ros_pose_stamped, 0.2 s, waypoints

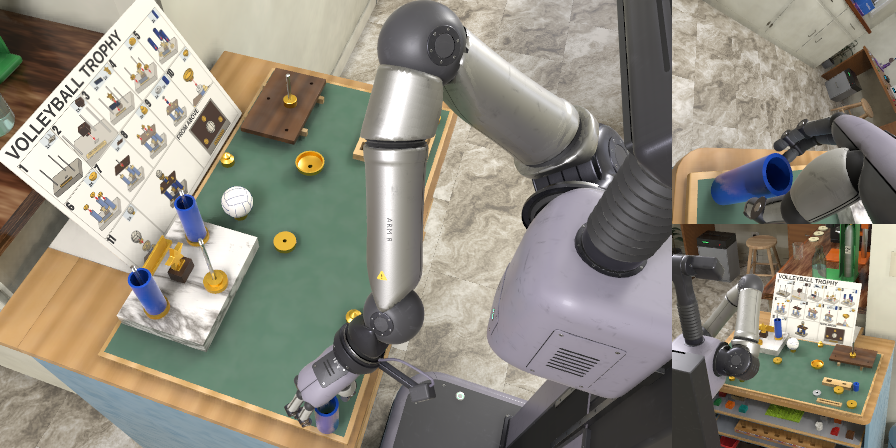R 301 163 95, 0 0 -100, 70 71 0, 47, tips 13 9 105, 20 70 106, 6 68 105, -8 34 55. Base. Camera 207 372 866, 19 -53 -83, -94 -33 -1
pose: {position: {x: 0.3009, y: 0.1629, z: 0.0953}, orientation: {x: 0.379, y: 0.925, z: -0.001, w: 0.001}}
gripper: {position: 0.0467}
thumb: {thumb_x: 0.0128, thumb_y: 0.0095, thumb_z: 0.1049}
index: {index_x: 0.0202, index_y: 0.0698, index_z: 0.1058}
middle: {middle_x: 0.0055, middle_y: 0.0678, middle_z: 0.1054}
ring: {ring_x: -0.0083, ring_y: 0.0338, ring_z: 0.0553}
base: {forward: 0.0000, left: 0.0000, turn_left: 0.000}

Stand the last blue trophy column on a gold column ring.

pose: {position: {x: 0.3020, y: 0.1629, z: 0.0950}, orientation: {x: 0.379, y: 0.925, z: -0.001, w: 0.001}}
gripper: {position: 0.0401}
thumb: {thumb_x: 0.0128, thumb_y: 0.0128, thumb_z: 0.1049}
index: {index_x: 0.0202, index_y: 0.0664, index_z: 0.1058}
middle: {middle_x: 0.0055, middle_y: 0.0629, middle_z: 0.1054}
ring: {ring_x: -0.0082, ring_y: 0.0338, ring_z: 0.0554}
base: {forward: 0.0000, left: 0.0001, turn_left: 0.000}
